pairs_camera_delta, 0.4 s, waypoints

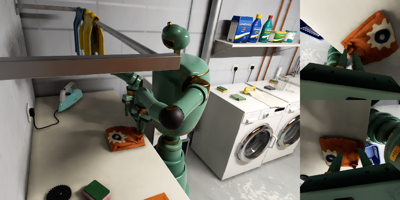R -116 80 1218, -11 93 34, 80 -12 59, 49. L -53 162 1109, -12 88 46, -85 -33 41, 17. Base. Camera 1638, 9 -89 -44

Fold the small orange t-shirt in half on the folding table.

L: position x=-2 y=+20 z=+21 rotation rx=-4.4 ry=+25.7 rz=+11.0 grip=-8 | base forward=+0 left=+0 turn_left=+0.0
